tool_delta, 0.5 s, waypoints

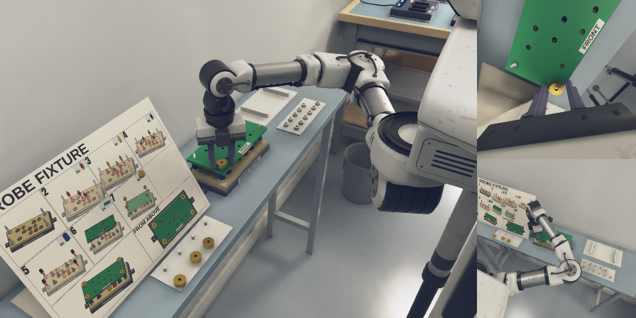R -48 622 789, 0 100 0, 98 0 20, 35. Base. Camera 710, -1 61 79, 100 1 0

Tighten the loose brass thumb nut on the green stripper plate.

R500500500500500377500
